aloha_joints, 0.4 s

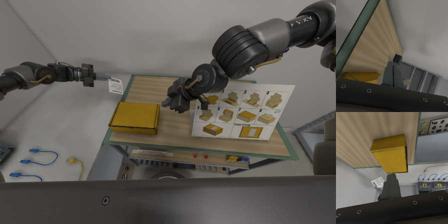R joints 114 22 -102 135 -45 -16 -64, 415 6 253, 25 58 -77, -97 15 -21, 0. L joints 89 56 -107 73 -15 45 -21, 666 333 191, 36 -83 -44, 17 -40 90, 0. Torso joints 720. Base. Head -1 54. Camera 123 0 606, 58 -1 -81, -2 -100 0
[1.550, 0.973, -1.867, 1.278, -0.266, 0.780, -0.370, 0.00, 1.982, 0.392, -1.789, 2.363, -0.785, -0.277, -1.110, 0.00, 0.720, 0.000, 0.000, 0.000, -0.020, 0.951]

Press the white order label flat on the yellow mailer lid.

[1.549, 0.970, -1.865, 1.278, -0.266, 0.778, -0.369, 0.04, 1.982, 0.393, -1.789, 2.364, -0.785, -0.277, -1.111, 0.00, 0.720, 0.000, 0.000, 0.001, -0.019, 0.951]
